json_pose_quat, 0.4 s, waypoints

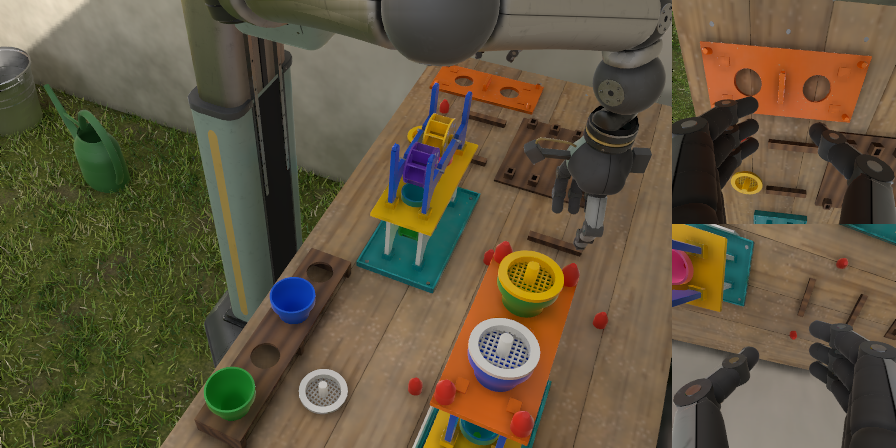R 545 -165 263, 0 0 -100, -34 94 0, 49, tips 0 -34 145, 23 33 147, 0 33 147, -23 33 147. L 269 450 117, -6 0 -100, 100 1 -6, 49, tips 0 34 145, 23 -33 147, 0 -33 147, -23 -33 147. Base. Camera 530 -895 943, -31 62 -72, 90 44 -1
{"right": {"position": [0.545, -0.165, 0.263], "rotation": [0.001, -0.173, 0.985, 0.001], "gripper": 0.049, "thumb": [0.000, -0.034, 0.145], "index": [0.023, 0.033, 0.147], "middle": [0.000, 0.033, 0.147], "ring": [-0.023, 0.033, 0.147]}, "left": {"position": [0.269, 0.450, 0.117], "rotation": [0.021, -0.704, -0.710, 0.019], "gripper": 0.049, "thumb": [0.000, 0.034, 0.145], "index": [0.023, -0.033, 0.147], "middle": [0.000, -0.033, 0.147], "ring": [-0.023, -0.033, 0.147]}, "base": [0.000, 0.000, 0.000]}

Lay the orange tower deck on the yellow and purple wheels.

{"right": {"position": [0.546, -0.165, 0.263], "rotation": [0.002, -0.173, 0.985, 0.001], "gripper": 0.050, "middle": [0.000, 0.032, 0.147]}, "left": {"position": [0.256, 0.469, 0.069], "rotation": [0.022, -0.704, -0.710, 0.016], "thumb": [0.000, 0.035, 0.145], "middle": [0.000, -0.032, 0.147]}}
